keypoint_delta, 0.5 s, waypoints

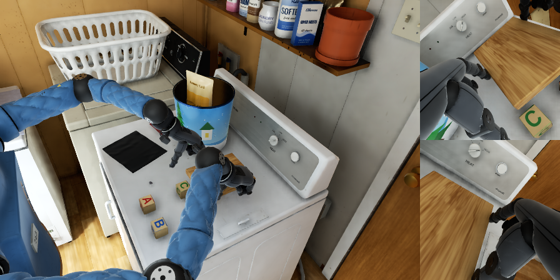R 96 679 585, -4 100 8, 91 0 41, 64, tips 17 -8 122, 29 102 125, 6 44 75, -13 40 67. L -46 678 711, -4 100 -9, -93 -7 -36, 72, tips 17 13 122, 29 -108 122, 6 -44 75, -13 -40 67. Camera 782, 2 64 77, 100 -3 0

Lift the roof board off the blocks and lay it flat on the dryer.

R530540535504500504494499505t511502501i500500499m500500500r500500500 L541537506498502501511498491t500500500i500497499m500500500r500500500
